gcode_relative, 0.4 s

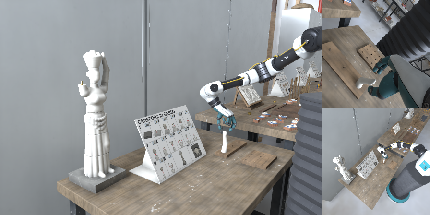R 198 -520 157, 0 0 -100, -73 68 0, 41, tips 15 19 125, 24 74 125, 6 75 125, -10 40 66, -21 39 60. Base. Camera 1028 636 585, -35 -91 -22, -93 36 1

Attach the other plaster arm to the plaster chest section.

G91 G1 X-0.2 Y0.9 Z-39.0 A-0.2 B0.1 C-0.2 S41.3
